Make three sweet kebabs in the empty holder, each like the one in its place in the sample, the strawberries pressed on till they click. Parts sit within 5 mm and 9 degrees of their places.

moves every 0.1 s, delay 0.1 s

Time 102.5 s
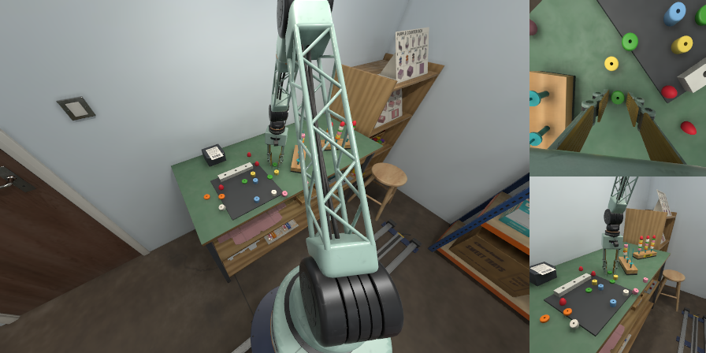C546 R520691464500600500402500521046e527508401

R500500500500500500490
R500500500500500500489
hold
hold
hold
R500500500500500500493
R500500500500500500504
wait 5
R500498500
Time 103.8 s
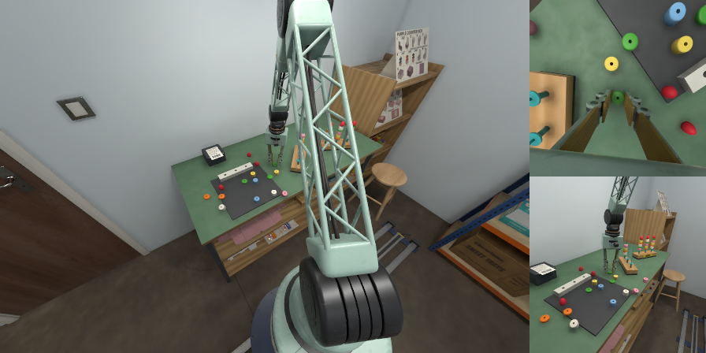C546 R520692464500600500402500521033e527508401

R500494500
R500490501
R501487501
R501485500
R500483499
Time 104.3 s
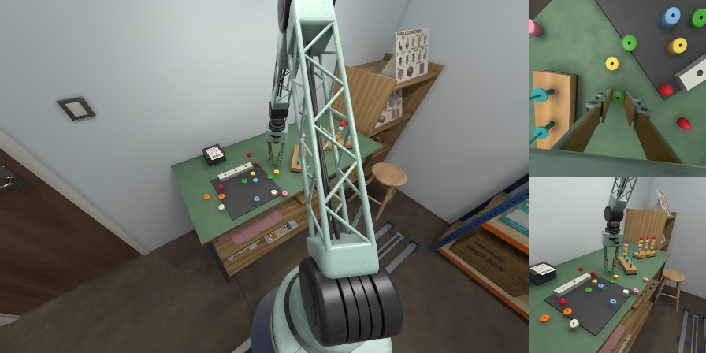C546 R520687464500600501402500521033e527505399

R500477500
R502470502
R507464504
R512462508
R518463512
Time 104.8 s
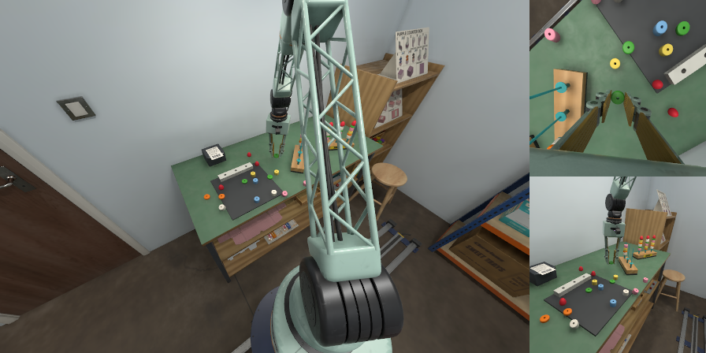C546 R522671465500600501402500521033e529496392

R522466516
R524470517
R524471517
R525470518
R526470520
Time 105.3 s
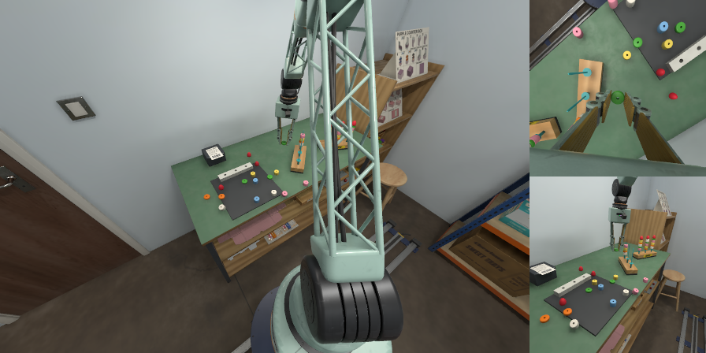C546 R534653474500600500402500521033e537490387

R527472520
R529476521
R531481522
R532488523
R533494524
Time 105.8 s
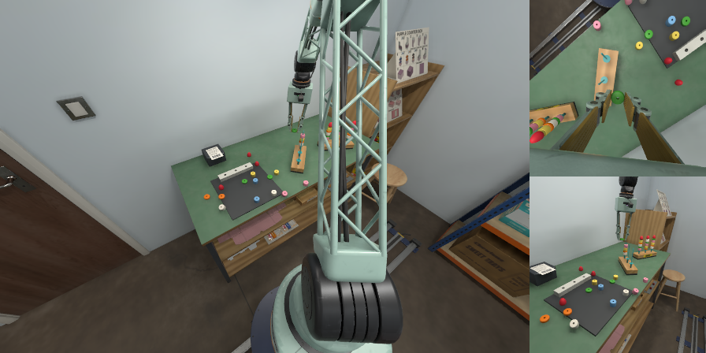C546 R549639485500600500402500521033e545490387

R533499524
R528505520
R521510515
R512512509
R505512504
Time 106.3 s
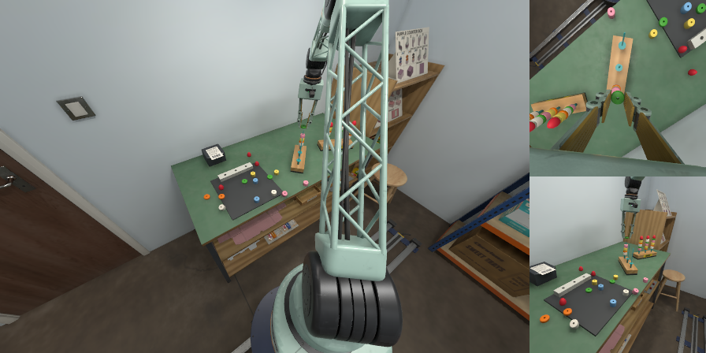C546 R564641496499600499402500521033e554498393

R501508501
hold
hold
hold
R500503499
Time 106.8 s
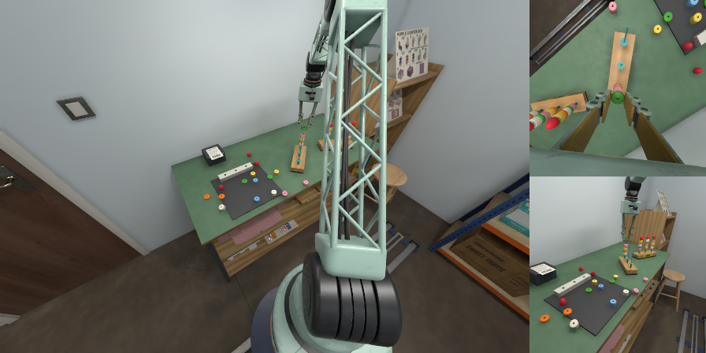C546 R564643496500600501402500521033e554499395

R501505498
R501506498
R500506499
R500506500
R500506500
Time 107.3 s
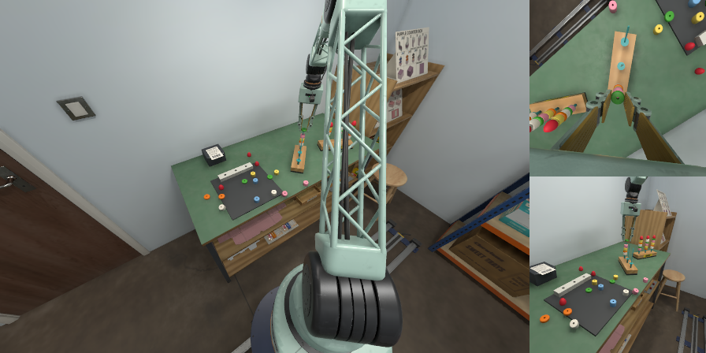C546 R564646496500600501402500521033e555500395

R500504499
R500503499
R500503500
R500504500
R500505500
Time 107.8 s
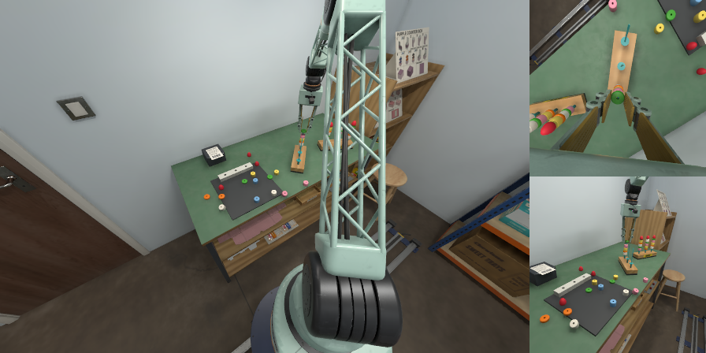C546 R565648496500600501402500521033e555501396

R500504500
R500504500
R500503499
R500502500
R500500500
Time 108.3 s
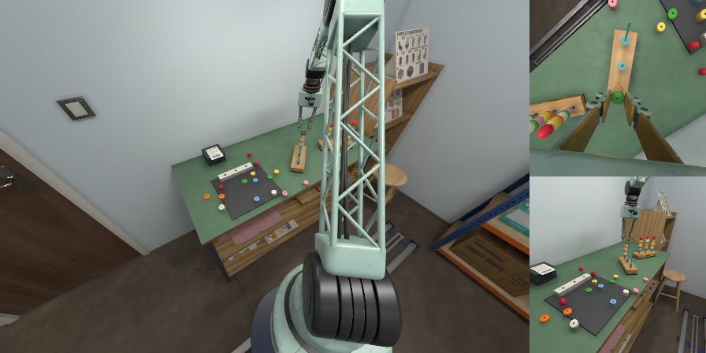C546 R565650495500600500402500521033e555502397

hold
hold
R500502500
R500505500
R499506500
R499505500
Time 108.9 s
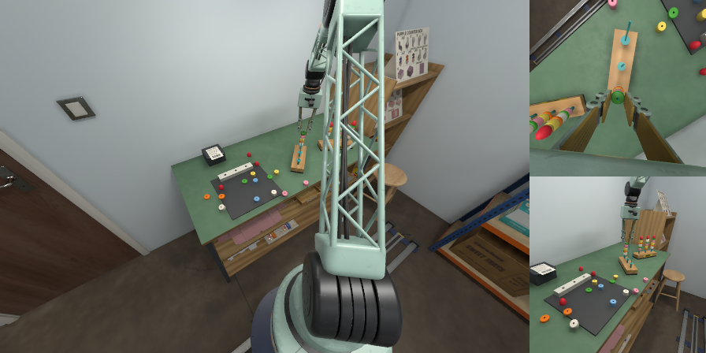C546 R564652495500600500402500521033e555502397

R500503500
R501502500500500500514
R500501500500500500513
hold
R500501500
